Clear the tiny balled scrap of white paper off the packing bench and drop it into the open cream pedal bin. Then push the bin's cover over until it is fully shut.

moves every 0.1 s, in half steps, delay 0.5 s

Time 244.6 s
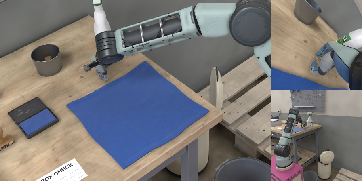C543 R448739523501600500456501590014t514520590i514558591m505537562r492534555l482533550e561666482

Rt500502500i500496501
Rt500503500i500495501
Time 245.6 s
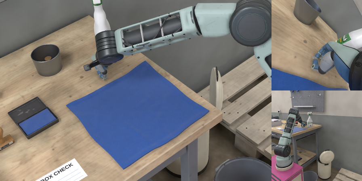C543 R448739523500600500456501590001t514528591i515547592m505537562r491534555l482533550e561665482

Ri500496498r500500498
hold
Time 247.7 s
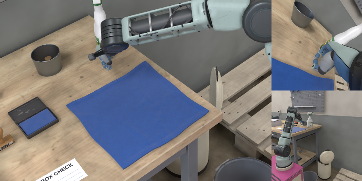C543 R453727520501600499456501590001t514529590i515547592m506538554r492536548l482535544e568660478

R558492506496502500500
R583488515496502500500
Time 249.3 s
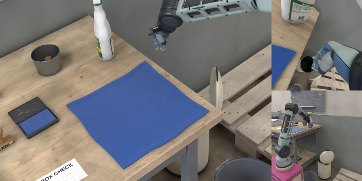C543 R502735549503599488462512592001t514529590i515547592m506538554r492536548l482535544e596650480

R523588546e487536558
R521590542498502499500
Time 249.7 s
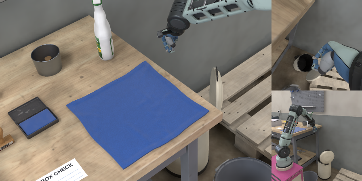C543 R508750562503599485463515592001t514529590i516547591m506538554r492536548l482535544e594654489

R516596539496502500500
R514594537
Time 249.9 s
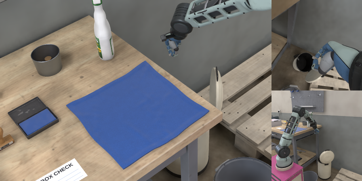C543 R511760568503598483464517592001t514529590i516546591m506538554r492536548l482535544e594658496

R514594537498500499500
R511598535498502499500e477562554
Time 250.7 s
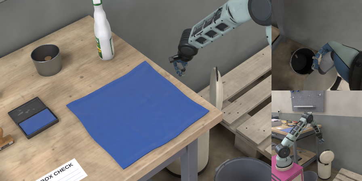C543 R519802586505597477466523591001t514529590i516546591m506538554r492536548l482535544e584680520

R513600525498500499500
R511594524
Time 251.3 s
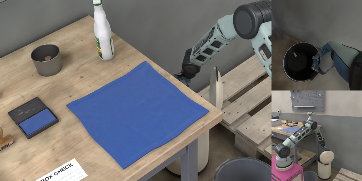C543 R523836595505597474467526591001t514529590i516546591m506538554r492536548l482535544e577704535

R502506501
hold
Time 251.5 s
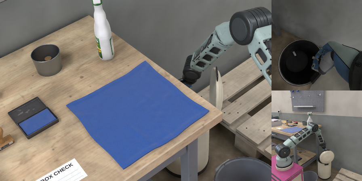C543 R524847598506596474467527591001t514529590i516546591m506538554r492536548l482535544e575712539

hold
Rt501502500i501496498
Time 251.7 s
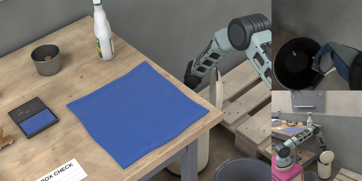C543 R525856600505596473467527590001t514529590i516546591m506538554r492536548l482535544e575720542

Rt500501500i500499499
Rt500499500i500501500
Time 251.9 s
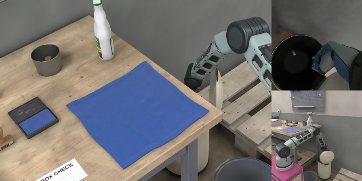C543 R525859601505596473467527590001t514529590i516546591m506538554r492536548l482535544e574723543

Rt500498500i500502500
Rt500497500i500503500
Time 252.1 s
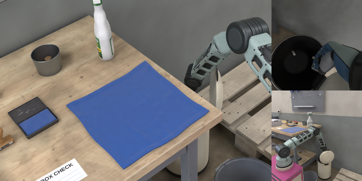C543 R525859601505596473467527590001t514529590i516546591m506538554r492536548l482535544e574723543

Rt500496500i499504500
Rt500494501i499508500m500499503r500498502l500500501
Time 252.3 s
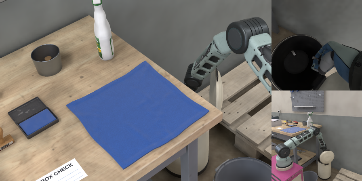C543 R525859601505596473467527590001t515529590i516546591m506538554r492536548l482535544e574723543

Rt500496500i499507500m500499505r500498503l501498504
Rt500498500m500499506r500499506l500499503
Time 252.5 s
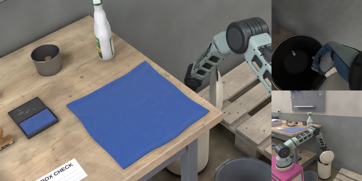C543 R525859601505596473467527590002t514528591i515547591m506538555r492536548l482535544e574723543

Rm500500505
Rl500500501
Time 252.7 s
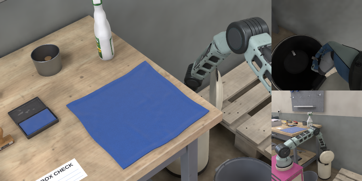C543 R525859601505596473467527590005t514526591i516549591m506538555r492536548l482535544e574723543

Rr500500502l500500501
hold
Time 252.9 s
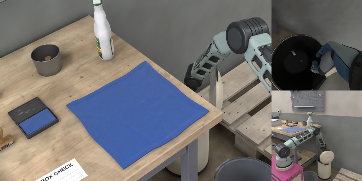C543 R525859601505596473467527590010t514523591i515553591m506537556r492534549l482535544e574723543

Rl500500501
Rl501499502
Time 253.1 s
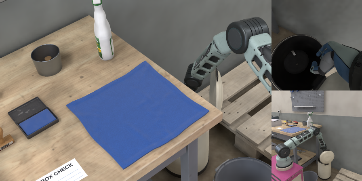C543 R525859601505596473467527590012t514522591i514557591m506536561r492534554l482534547e574723543

hold
hold
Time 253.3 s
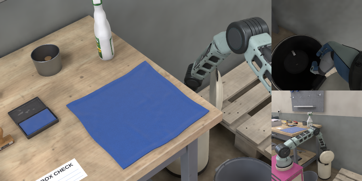C543 R525859601505596473467527590012t514522591i514557591m505537562r492534555l482534548e574723543

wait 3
R504472512503502499500e515488502
R509444527504504500500e526472500
R517426537504504500500
R525416542504504500500
R531414544504504500500
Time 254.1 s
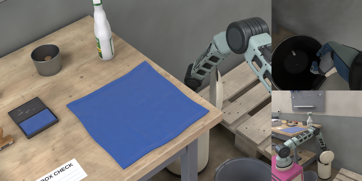C543 R525859601505596473467527590012t514522591i514557591m505537562r492534556l482533550e574723543

R537418543506504499500
R546420543504504500500
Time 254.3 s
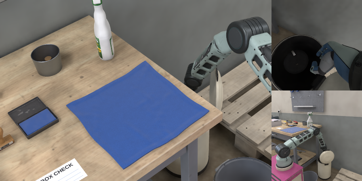C543 R526857602506596474468527591012t514522591i514557591m505537562r492534556l482533550e575722543

R551422539503504502500
R565426536503504499500
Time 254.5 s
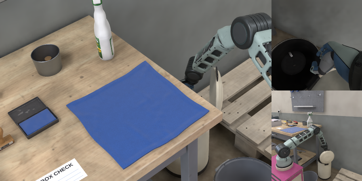C543 R527849606505597475469525592012t514522591i514557591m505537562r492534556l482533550e579717543

R569436530e571470500
R579448522500502500500
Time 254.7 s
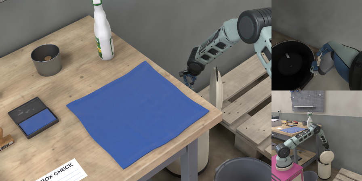C543 R531840611504597477470524593012t514522591i514557591m505537562r492534556l482533550e584712542

R588462511
R587484494
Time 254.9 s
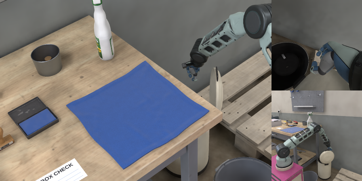C543 R537830617504598479472522594012t514522591i514557591m505537562r492534556l482533550e593706542

R586508481499502502500
R564526470
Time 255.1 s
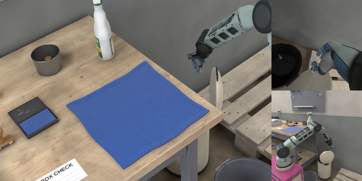C543 R542824620504598479473521594012t514522591i514557591m505537562r492534556l482533550e596704541

R546536465497500501500
R534540462
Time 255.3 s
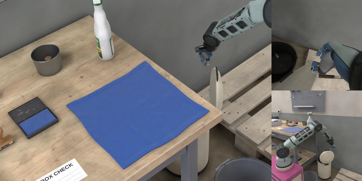C543 R551818623504598479474521594012t514522591i514557591m505537562r492534556l482533550e605700541

R524540463497500501500
R506532468
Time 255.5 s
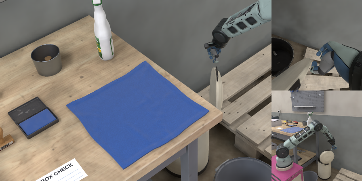C543 R563817622503598479474521594012t514522591i514557591m505537562r492534556l482533550e614696540

R492520476498500499500
R474502486
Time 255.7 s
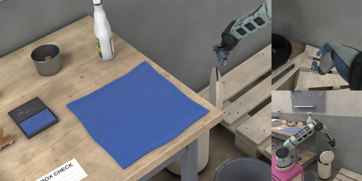C543 R569820618502598479474521594012t514522591i514557591m505537562r492534556l482533550e615696539

R461488499
R447486502
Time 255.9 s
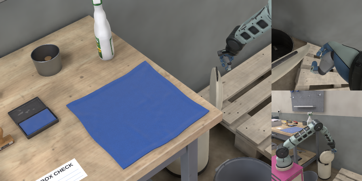C543 R573824615502597478475522594012t514522591i514557591m505537562r492534556l482533550e615696539

R441488503e473508502
R432490502
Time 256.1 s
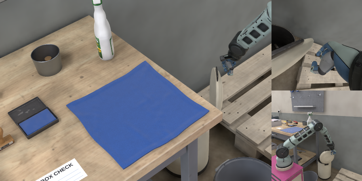C543 R574828612502597477475523594012t514522591i514557591m505537562r492534556l482533550e614696539

R432494502
R430498503
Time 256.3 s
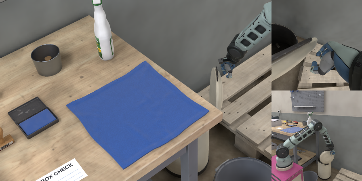C543 R570829610503597476474523594012t514522591i514557591m505537562r492534556l482533550e609696539

R432502502
R432508502
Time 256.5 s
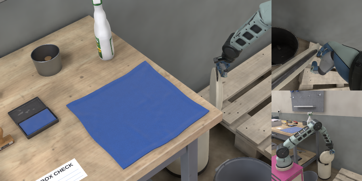C543 R566828611503597476475523594012t514522591i514557591m505537562r492534556l482533550e607696539

R434514503
R438516503
